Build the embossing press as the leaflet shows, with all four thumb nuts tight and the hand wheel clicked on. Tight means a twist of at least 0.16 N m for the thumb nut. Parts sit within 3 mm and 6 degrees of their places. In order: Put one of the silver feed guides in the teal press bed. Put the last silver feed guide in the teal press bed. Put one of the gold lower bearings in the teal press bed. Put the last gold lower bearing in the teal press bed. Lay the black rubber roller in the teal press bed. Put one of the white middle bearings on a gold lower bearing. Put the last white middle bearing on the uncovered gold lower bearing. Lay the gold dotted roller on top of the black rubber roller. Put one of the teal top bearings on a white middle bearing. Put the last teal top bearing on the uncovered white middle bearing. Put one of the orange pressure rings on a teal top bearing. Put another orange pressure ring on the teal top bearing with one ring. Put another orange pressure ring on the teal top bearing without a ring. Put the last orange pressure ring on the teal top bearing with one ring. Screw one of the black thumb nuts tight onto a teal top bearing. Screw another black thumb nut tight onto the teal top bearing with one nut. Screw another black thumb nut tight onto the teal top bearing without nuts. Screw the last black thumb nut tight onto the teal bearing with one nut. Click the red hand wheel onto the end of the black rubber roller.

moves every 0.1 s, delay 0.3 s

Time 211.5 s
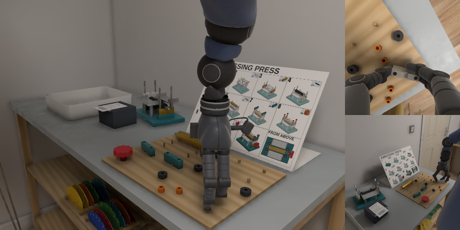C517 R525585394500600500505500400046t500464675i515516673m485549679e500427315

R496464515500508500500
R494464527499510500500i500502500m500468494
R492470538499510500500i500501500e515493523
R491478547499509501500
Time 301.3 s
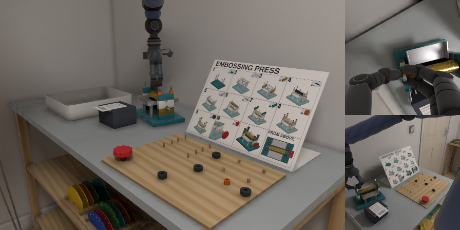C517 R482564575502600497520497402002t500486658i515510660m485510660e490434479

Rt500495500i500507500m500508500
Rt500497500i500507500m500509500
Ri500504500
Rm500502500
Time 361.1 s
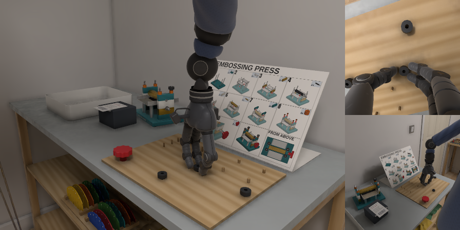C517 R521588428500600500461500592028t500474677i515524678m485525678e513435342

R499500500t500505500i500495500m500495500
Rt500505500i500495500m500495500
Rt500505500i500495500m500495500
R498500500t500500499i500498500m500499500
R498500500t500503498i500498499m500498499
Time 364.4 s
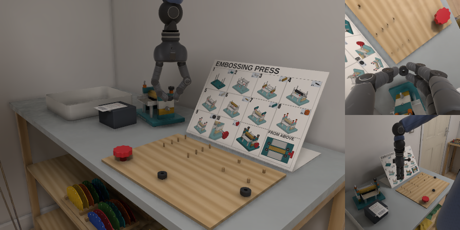C517 R499553496500600500401500489016t500480676i515518678m485519678e522418405

R485487546500485500500e491492546
R485489546500484499500e490491547
R485492543501483499500
R488496533501483500500
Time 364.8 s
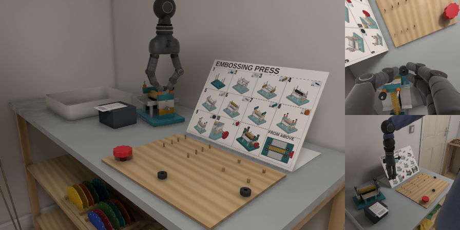C517 R493548517500600500408500461016t500480676i515518678m485519678e519415424

R491500524501483500500
R494505514501485500500
R496509506500488500500
R498507502500494500500
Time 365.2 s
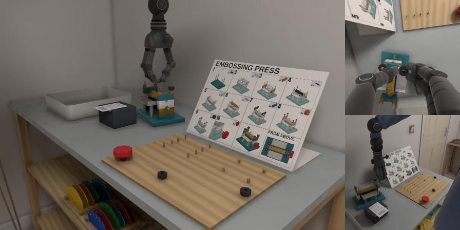C517 R488546533500600501422500438016t500480676i515518678m485519678e514413438

hold
hold
Rt500505499
hold
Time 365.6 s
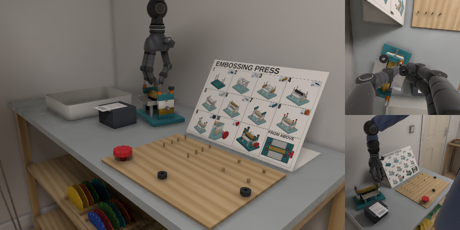C517 R487549534499600501429500430016t500480676i515518678m485519678e513414441

R501499500499500499500
R503500500
R504500501498499499500
R504500500
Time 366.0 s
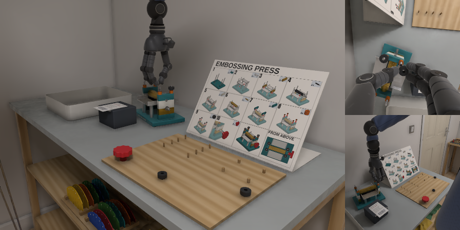C517 R488549534500600500429500430016t500480677i515518678m485519678e513414442

R503500501498500499500
R501502500
R499504500
R499504499
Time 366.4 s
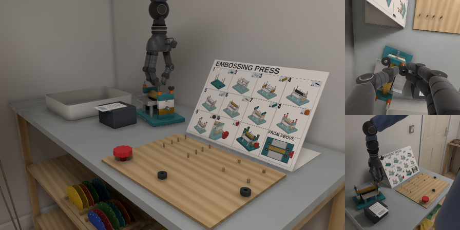C517 R490550535501600497429499429016t500480677i515518678m485519678e512414444

R499504500
R498504500
R498504500
R499504500
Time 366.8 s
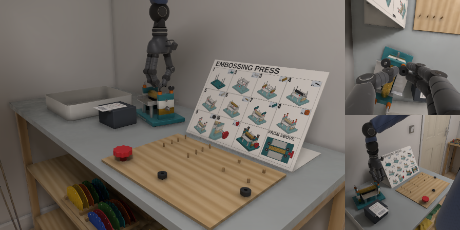C517 R490553534501600497429499429016t500480677i515518678m485519678e512416444

R499503500
hold
hold
R498499499502521500500t500506498i500495498m500494498e503509493
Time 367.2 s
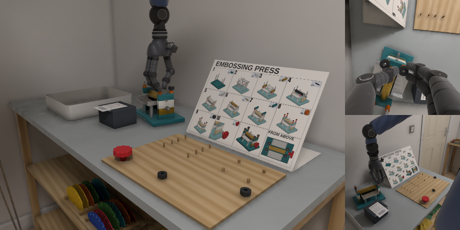C517 R490555534501600497429499429016t500480677i515518678m485519678e512417445

R498499499503542501500t500508497i500493498m500492498
R499499499503548501500t500509497
R499499499501548500500i500493498e502518492
R498499500500548500500
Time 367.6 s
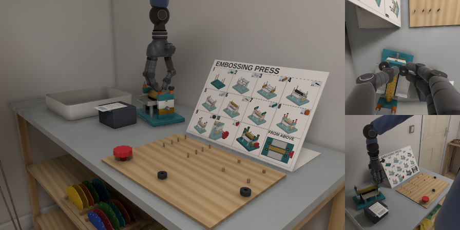C517 R490555534500600499411500455015t500480677i515518678m485519678e513421441

R497499501499549500500m500492497
R498500500499549500500
R498500500500548499500e499517497
R498499500500548499500
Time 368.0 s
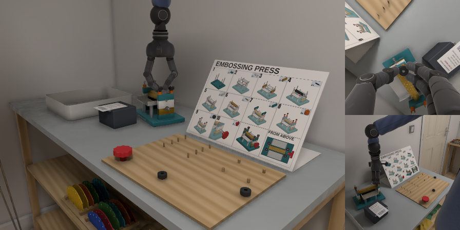C517 R490555534500600500407499537015t500480677i515517678m485518678e514429436

R498499501500548500500
R498499501500549500500e499514496
R498500501500548500500
R498499501500547500500
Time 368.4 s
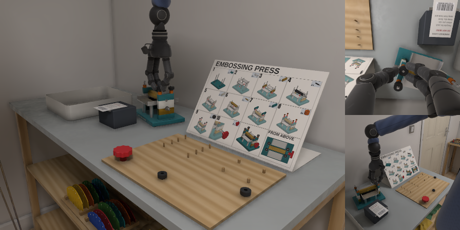C517 R490555533500600501449500586015t500480677i515517678m485518678e514436434

R498499501500546500500
R498500501500546499500e498511499
R498499501499547499500
R498499501499547500500
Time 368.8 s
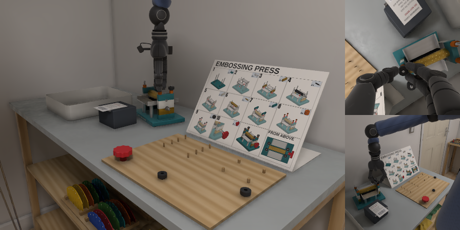C517 R490555533500600501519499598014t500480677i515517678m485517677e514442432

R498499501500542500500
R499499501500524500500
R499499500500507500500
Rt500510496i500495498m500495498
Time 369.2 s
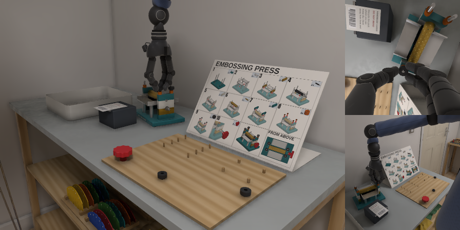C517 R489555534500600500578500563014t500480677i515516678m485517677e513447432

hold
Rt500507497i500497499m500496499
R499498501t500502500i500499500m500499500e501493502
R499496501500495499500t500499500i500501500m500501500e503483503
R499495500500480500500t500498500i500502500m500502500e503478506
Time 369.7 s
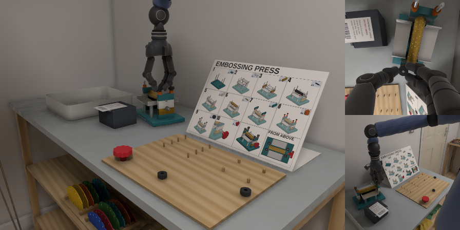C517 R489555534500600500582500557014t500480677i515517677m485517677e512448432

R499493500500465500500t500497500i500503500m500504500e503480504
R499494500500457500500e502485503
R499497499500453500500i500502500m500501500e502486501
R500498499500452500500i500502500m500501500
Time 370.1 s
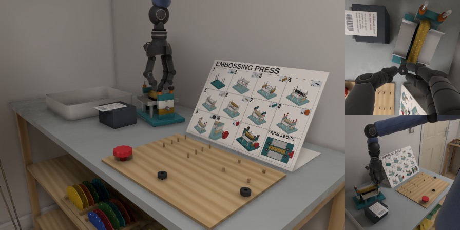C517 R489553534500600500555500583021t500477677i515519678m485520678e514439433

R500498500500452500500t500500499i500502500
R499498501500452500500m500501500e500487505
R499499501500452500500
R499499500500452500500e500486505
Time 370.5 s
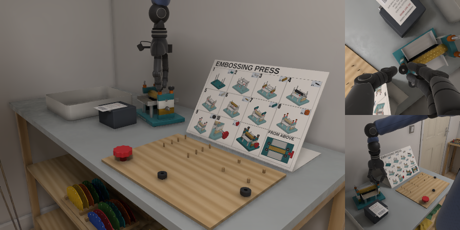C517 R490553533501600500494500600023t500476677i515521678m485521678e514433435

R500498500500453500500
R499498500500453500500
R499498501500454500500e499485505
R499499501500456500500
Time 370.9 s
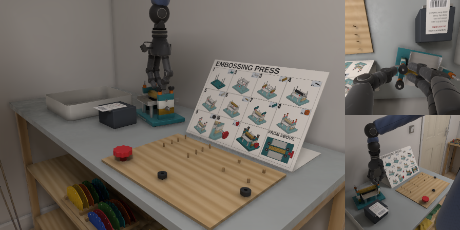C517 R490553534500600500428500569023t500476676i515522678m485522678e514426437

R499498502500457500500e499494503
R498499501500455500500
R499498500500453500500
R499498500500453500500
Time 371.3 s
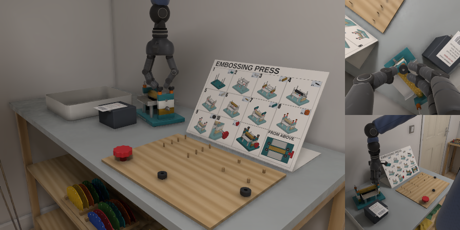C517 R490553534500600500400500507023t500476676i515522678m485522678e514421439

R498498501500452500500e497483510
R498499501500451500500
R498498501500451500500e496481510
R498498500500450500500
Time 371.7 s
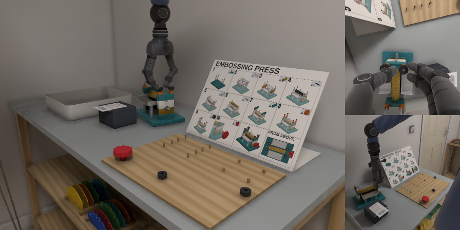C517 R490553534500600500428500431023t500476676i515522678m485522678e513414443

R498498500500450500500e494482512
R498499500500450500500
R498498500500450501500e493482512
R498498500500450500500
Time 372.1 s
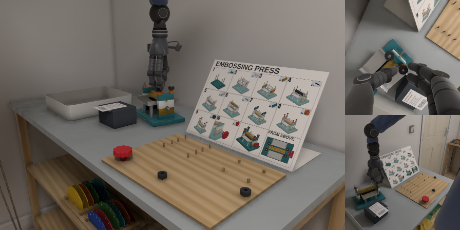C517 R490553534500600500487500401023t500476676i515522678m485522678e510405448

R498498500501450500500
R498498500501451500500e490481514
R498498499500450500500
R498498499500450500500
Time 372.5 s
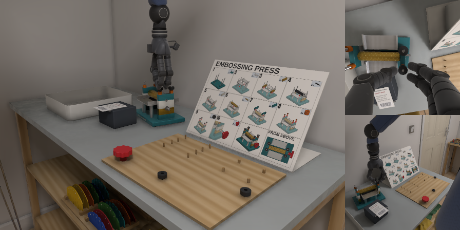C517 R490553534500600500560500420023t500476676i515522678m485522678e507396453

R498498499500450500500
R498499499500458500500
R499498500500478500500
hold
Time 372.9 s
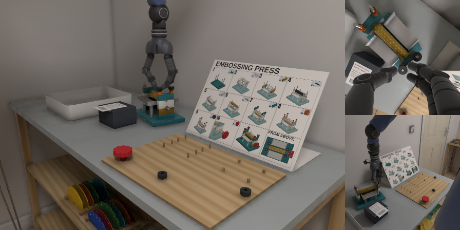C517 R489553534500600500599500486023t500476676i515522678m485522678e501387460

hold
hold
R498502500t500504500i500495500m500496500
R498505501500501500500e504512498
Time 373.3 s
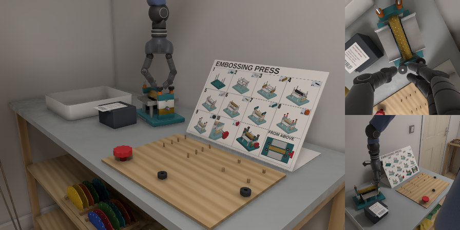C517 R489553534500600500600500505023t500476676i515522678m485522678e500385461

R498503501500506500500t500504500i500495500m500496500e506515496
R499501500500513500500t500499500i500495500m500496500
R500500500500529500500t500501500i500499500m500499500
R499500500500544500500t500505498i500498499m500498499
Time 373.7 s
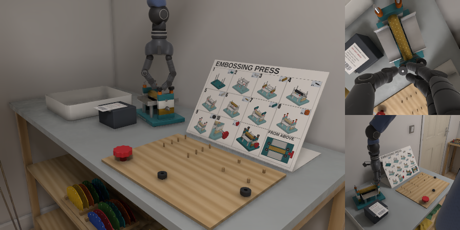C517 R489554534500600500600500501018t500479677i515518678m485519678e501388460

R498500500500549500500t500510497i500497498m500495498
R500499501499550499500t500510497i500494498m500494498e509523489
R500499501499551499500i500494498
R499499501500551499500t500509497i500494498m500494498
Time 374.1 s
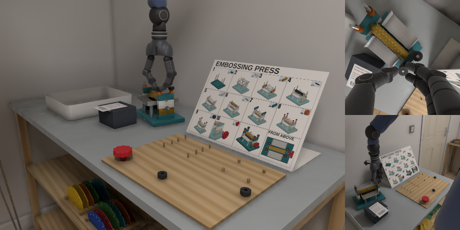C517 R489555534499600500584501445014t500480676i515516678m485517677e506395454

R500499500500550500500i500494498e508522487
R500499500500551500500
R499499500500550500500
R499499500500549500500e505520490
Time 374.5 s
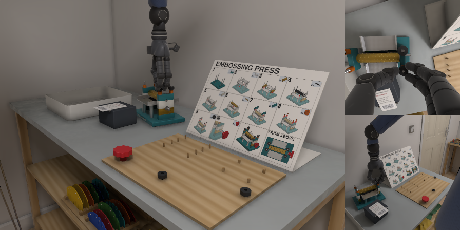C517 R490555534499600500521500402013t500481676i515516678m485517677e510405448

R499499500499549500500
R499499500499549500500
R499499500500548499500
R499499500500548499500e502520494
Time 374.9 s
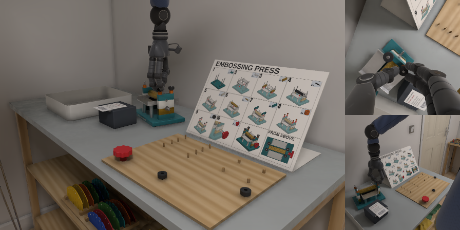C517 R490555534499600500447500415013t500481676i515516678m485517677e512413444

R498499500500548500500
R498499500500549500500e501518495
R498499500499548500500
R498499500500548500500
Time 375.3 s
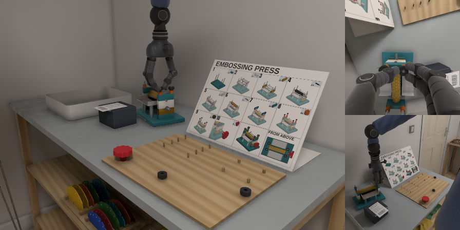C517 R490555534500600501403500475013t500481676i515516678m485517677e514422439

R498499500500549500500
R498499500500548500500e500515495
R498499500500548500500
R498499501500549500500
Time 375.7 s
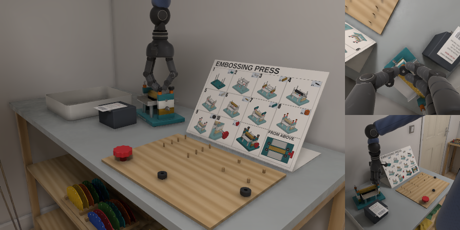C517 R490555534500600501412500548013t500481676i515516678m485517677e514430436

R498499501499548500500
R498499501499547500500e498514498
R498499501500547499500
R498499501500546499500
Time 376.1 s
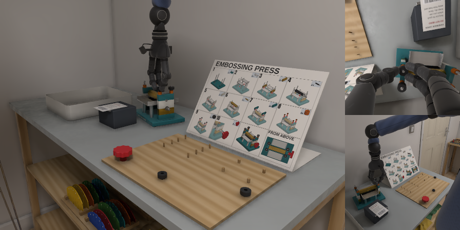C517 R490555533500600500468500595013t500481676i515516678m485517677e514437434

R498499501500547500500e498513498
R498499501500547500500
R498499501500546500500
R498499501500540500500
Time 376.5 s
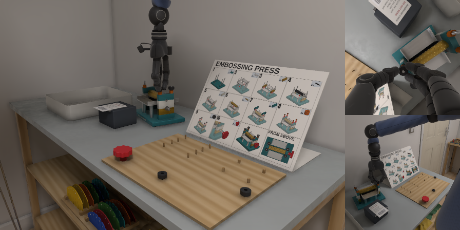C517 R490555533500600500539500592013t500481676i515516678m485516677e513442432

R499499501500522499500
hold
R499499501500501500500
R499499500500500500500
